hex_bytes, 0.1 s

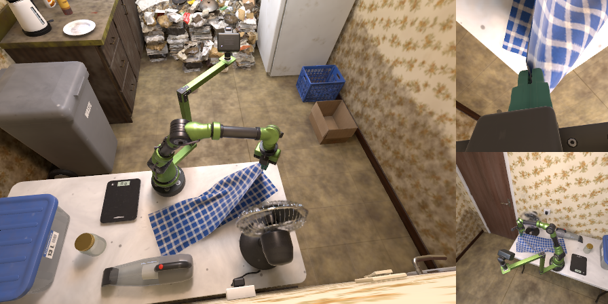R 184 831 473, 7 100 -1, -89 7 44, 3. Camera 1819, 2 84 55, 100 -3 0

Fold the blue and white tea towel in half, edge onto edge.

7FC80F804800800800FFF
